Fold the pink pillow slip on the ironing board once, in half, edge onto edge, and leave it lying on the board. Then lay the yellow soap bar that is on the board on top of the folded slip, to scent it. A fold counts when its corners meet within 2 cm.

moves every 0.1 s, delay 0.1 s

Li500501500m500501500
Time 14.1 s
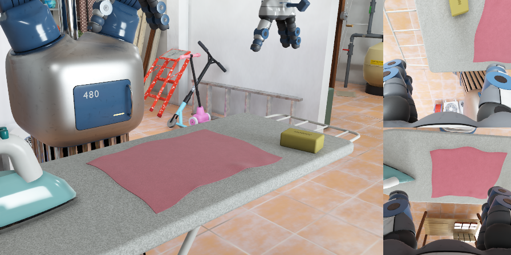C518 R467508442500600500575500566115t500428616i515570617m485570617e397431465 L550523499500600500425500434114t500572616i515429617m485429617e498435546

R498505500500504500500t500505500i500494500m500494500 L495503499500504500500t500495500i500506500m500506500
R496513499500511500500t500511500i500488500m500488500 L489510498500511500500t500488500i500512500m500512500
R493521499500518500500t500511500i500489500m500489500 L483515497500518500500t500488500i500511500m500511500
R492526499500522499500t500510499i500490499m500490499 L478519496500522499500t500489499i500511499m500511499
R491529498499524499500t500510499i500490499m500490499 L475521495499524499500t500490499i500511499m500511499
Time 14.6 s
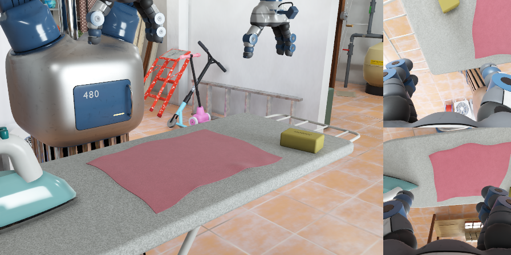C518 R465515441500600500587500550099t500438617i515559618m485559618e397431464 L544528498500600500413500450098t500561616i515441618m485441618e498435546

R490530498499525500500t500511500i500489500m500489500 L475522495499525500500t500489500i500511500m500511500
R491531498500526500500t500511500i500488500m500488500 L475522495500526500500t500488500i500512500m500512500
R491531498500526499500t500512500i500488500m500488500 L475522496500526499500t500488500i500512500m500512500
R490531499500526499500t500511500i500488500m500488500 L474522495500526499500t500488500i500512500m500512500
R490530499500526499500t500511500i500488500m500488500 L474522495500526500500t500488500i500512500m500512500
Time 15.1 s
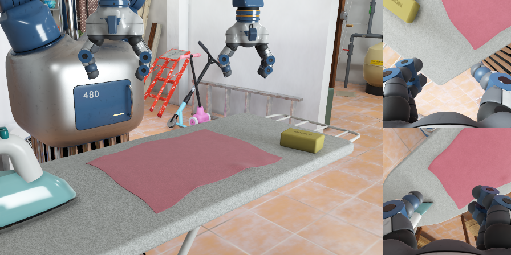C518 R460533440501600499600499503068t500453616i515544618m485544618e400434463 L531540495501600499400501497067t500546616i515456617m485456617e497435545

R491530498500525499500t500509500i500492500m500492500 L474522495500525500500t500498500i500501500m500501500
R491530498499525499500t500508499i500494499m500494499 L476523496500525500500t500492498i500507499m500507499
R491530498499525499500t500502500i500498500m500498500 L475522495500525500500t500497500i500503500m500503500
R491529498500525499500t500503499i500497499m500497499 L476522495500525499500t500495500i500505500m500505500
R492527499500523499500t500511497i500491498m500491498 L477520496499523499500t500495499i500504499m500504499
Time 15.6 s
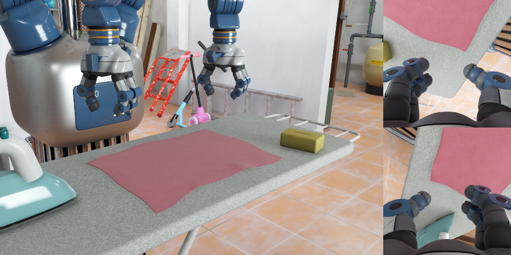C518 R455550439502600498589498455049t500464616i515535617m485535617e405438461 L517553493501600499411502545048t500536616i515465617m485465617e497439540

R493524499500520500500t500503500i500498500m500498500 L480517497500520500500t500486495i500512497m500512497
R494519499500517500500t500506498i500495499m500495499 L484514497500516500500t500497500i500502500m500502500
R495515499500513499500t500497501i500502501m500502501 L487511497500513499500t500492498i500507499m500507499
R496510500500508499500 L491507499500509499500t500506502i500496501m500496501
R498504500500504500500i500502501m500502501
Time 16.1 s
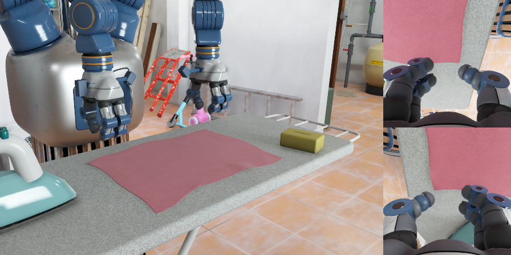C518 R452561438502600498570497429039t500469615i515531617m485531617e411443460 L507562491502600498431503572033t500527614i515472616m485472616e496443534

Lt500506502i500496501m500496501
R500499501
L500500500
R499505501 L499505500
R498514503 L499514501
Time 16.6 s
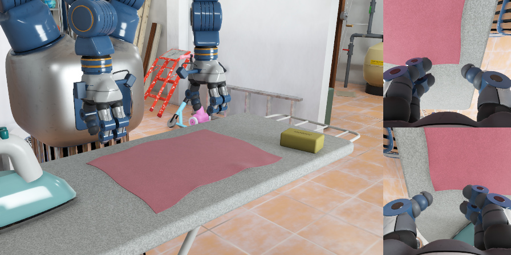C518 R451562438502600498568497427043t500467616i515532617m485532617e411444460 L507562491502600498432503573042t500533616i515468617m485468617e495443533

R497520504 L500521501
R497524503 L500524501
R498523502 L500523501
R499520501 L500519500
R500515500 L500515501
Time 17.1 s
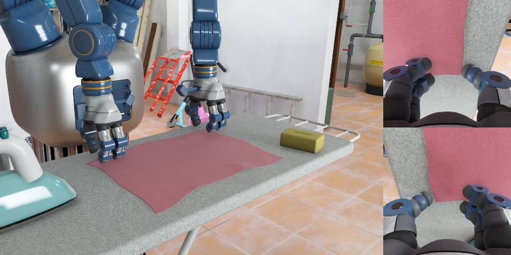C518 R450574440502600498568497427043t500467616i515532617m485532617e416450458 L507574491502600498432503573042t500533616i515468617m485468617e497450528

R500511500 L500511501
R500507500 L500508501
hold
R501507499t500499502 L501507499t500503501
Rt500498502
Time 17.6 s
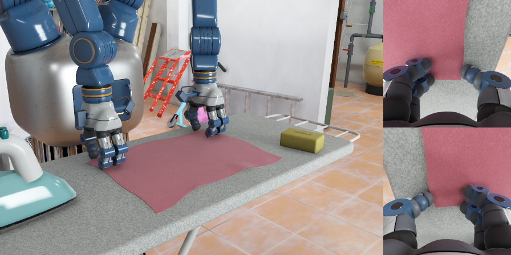C518 R450576440501600498569498427042t500467615i515532617m485532617e418454457 L506576491502600499432502573041t500532615i515468617m485468617e497453526

Ri500499500m500499500
Rt500499501 L502507499t500502501
R502508497t500504499i500495499m500495499 L503508498t500496500i500505499m500504499
R503509496t500510497i500490497m500490497 L503509497t500489497i500509497m500509497
R504509495t500519492i500484494m500484494 L504509496t500482492i500515494m500515494
R505508495 L506508494t500483493i500513495m500513495
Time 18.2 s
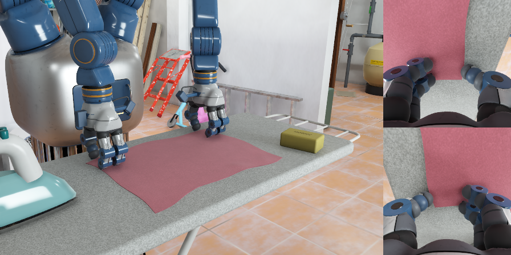C518 R450577440501600499569498427038t500468614i515529617m485529617e418454456 L507577491501600499432502573038t500532614i515472616m485471616e498454526

R505506495t500518491i500485493m500486493 L506506494t500483492i500514494m500514494
R502503498t500511495i500489496m500490496 L503503498t500489496i500510497m500510497
R500501500t500507498i500491498m500492498 L501501500i500507498m500508498
R501500499t500504500i500493499m500494499 L501500499t500495500i500506499m500506499
R503500497t500504500i500495499m500494499 L502500497t500496500i500505499m500506499
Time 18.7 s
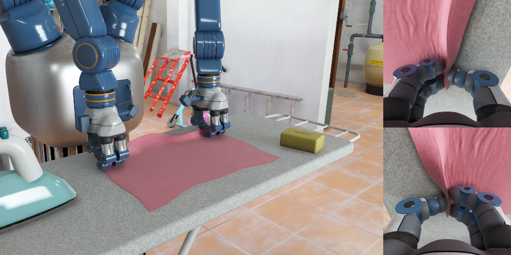C518 R452578437502600498568497427000t500490606i515512610m485512610e419456456 L509578489502600498432503573000t500510606i515488610m485488610e498456525

R503501497t500505498i500494498m500493498 L503500497t500495499i500506499m500505499
R504501496t500506498 L504501496t500495498i500506498m500506499
R504501496t500507497i500494498m499493497 L503501497t500494497i500506497m500506498e506504504
Rt500508496i500494497 L502501498t500493496i500506497m499507497e505503503
R501497499i500493496m499492496 L502497499t500492495i500507496e501499502
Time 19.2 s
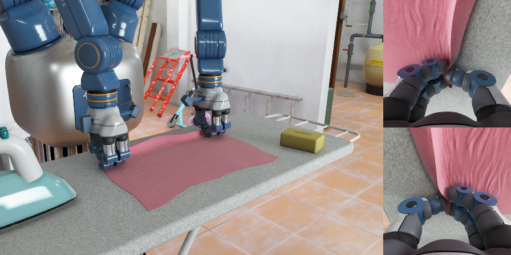C518 R454578436502600498568497427000t500491608i515509611m486509611e419457456 L510578488502600498431503573000t500509608i515491611m485491611e499457526

R501491498t500509495 L502491498m499507496e500494504
R502485498t500509494i499493496m499491494 L502485498t500492494i500508495m500508495e500490507
R502480498i499493496m499490494 L502480498t500491494e499488508
R501484499t500509493i499492495 L501485499e499491506
Rm499489493 L501493499e500496503
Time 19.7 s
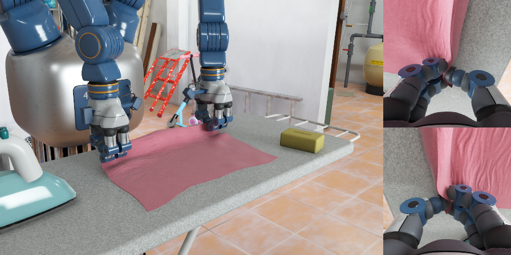C518 R455572435502600498568497427000t500491609i516508612m486510613e416453456 L511572486502600498431503573000t500508609i516492612m485491612e500453529

R500499499t500510493i499492495 Li500509495m500509495e501499501
Lt500491493m500509494
Lm500510494
Rt500510492i498491494 Lt500490493i499509494
Rm499488492
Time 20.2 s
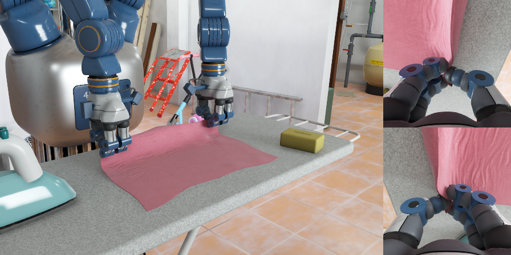C518 R455571435502600498568497427000t500492610i517508612m486510613e416452457 L511571486502600498431503573000t500508610i516493612m485491613e500452529

R500500500t500511492 Lt500489492m500510493
R500499500
R504493494 L504493495i499510493m500511493
R510485485t500511491e492501495 L510486486
R516481476i498490494 L516482477500500501500t500489491
R521480470501500501500 L520481471501501501500m500511492
